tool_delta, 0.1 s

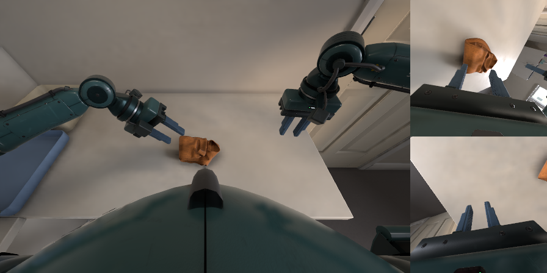R 241 334 286, 0 100 0, -99 0 14, 28. L -94 360 290, 64 76 3, 76 -64 3, 50. Base. Head 0 52. Camera 1248, 0 78 62, 100 0 0

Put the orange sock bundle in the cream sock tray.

R500500500 L504476513491502497500 B500500500 E501499
